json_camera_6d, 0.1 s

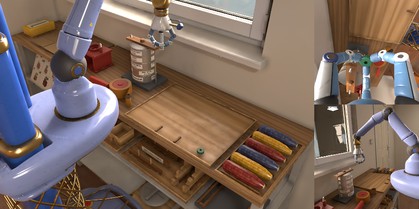R 20 -251 1350, 2 81 59, -89 29 -36, 22, tips 0 -20 131, 16 8 130, -16 9 130. Base. Camera 1591, -2 -81 -59
{"arm": {"position": [0.020, -0.251, 1.350], "rotation": [0.461, 0.513, -0.724, -0.887, 0.286, -0.362], "gripper": 0.022, "thumb": [0.000, -0.020, 0.131], "index": [0.016, 0.008, 0.130], "middle": [-0.016, 0.009, 0.130]}, "base": [0.000, 0.000, 0.000]}

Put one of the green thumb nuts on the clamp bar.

{"arm": {"position": [0.004, -0.290, 1.373], "rotation": [0.642, 0.441, -0.627, -0.766, 0.391, -0.510], "gripper": 0.007, "thumb": [0.000, -0.011, 0.126], "index": [0.005, 0.002, 0.123], "middle": [-0.002, 0.003, 0.120]}, "base": [0.000, 0.000, 0.000]}
